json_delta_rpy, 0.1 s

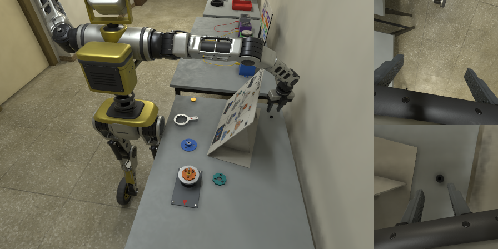R 158 -717 68, 13 4 -99, 28 -96 0, 42. L 304 155 466, 0 0 -100, 0 100 0, 110. Base. Camera -744 -415 786, 70 12 -70, 17 -99 0

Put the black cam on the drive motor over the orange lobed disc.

{"right": {"position": {"x": 0.1, "y": -0.2, "z": -1.0}}}
